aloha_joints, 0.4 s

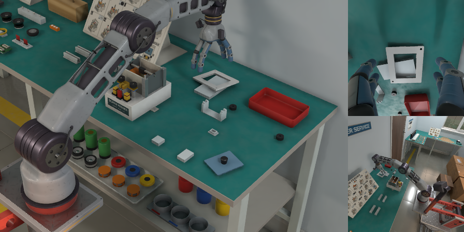R joints 3 52 44 -7 89 10, 1031 -68 74, -8 -11 -99, 97 -22 -5, 126, tips 18 -72 147, 18 72 147, -18 72 147, -18 -72 147. Torso joints 156. Base. Camera -389 -1053 1100, 62 51 -59, 64 -76 2
[0.055, 0.901, 0.763, -0.116, 1.549, 0.168, 1.00, 0.018, -0.072, 0.147, 0.018, 0.072, 0.147, -0.018, 0.072, 0.147, -0.018, -0.072, 0.147, 0.156, 0.000, 0.000, 0.000]

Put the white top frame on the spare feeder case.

[0.068, 0.889, 0.834, -0.126, 1.490, 0.163, 1.00, 0.018, -0.072, 0.147, 0.018, 0.072, 0.147, -0.018, 0.072, 0.147, -0.018, -0.071, 0.147, 0.156, 0.000, 0.000, 0.000]
